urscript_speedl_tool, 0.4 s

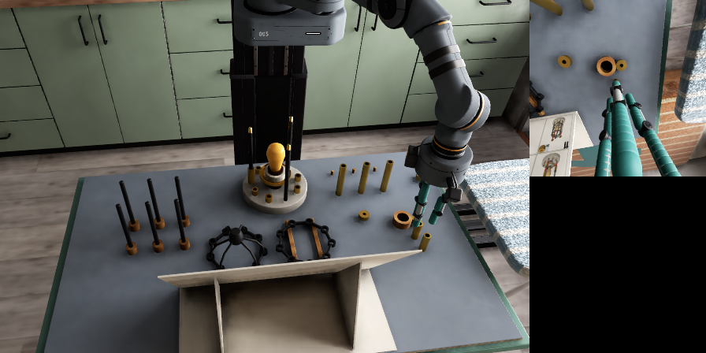R 365 777 689, 0 100 0, 75 0 66, 30. Base. Camera 863, 0 69 72, 100 -1 0

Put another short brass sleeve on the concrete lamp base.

speedl(in_tool([0.000, -0.001, 0.056, 0.00, 0.00, 0.00]), a=5)
rq_move(194)
set_base([0.000, 0.000, 0.000])
